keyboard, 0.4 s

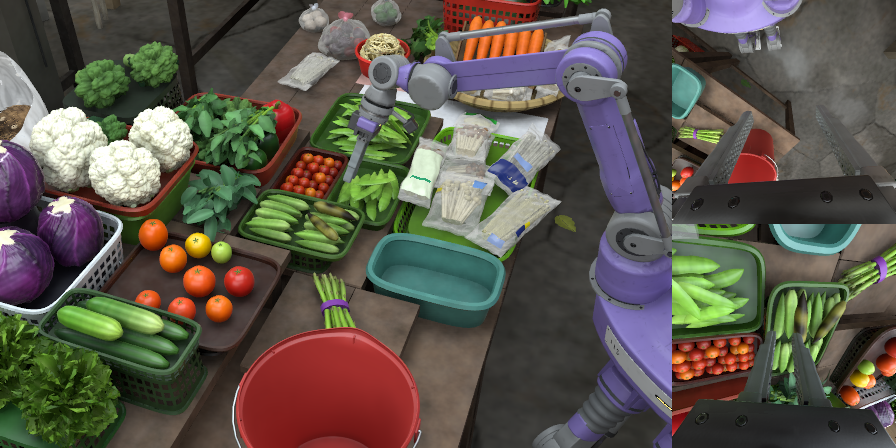R 11 1024 1299, -35 91 -24, -29 -35 -89, 20. L 469 677 670, 0 100 0, 41 0 -91, 80. Camera 1179, -1 67 74, 100 2 0

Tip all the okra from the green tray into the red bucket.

R> a14 f29 w12 k1 e3 j1
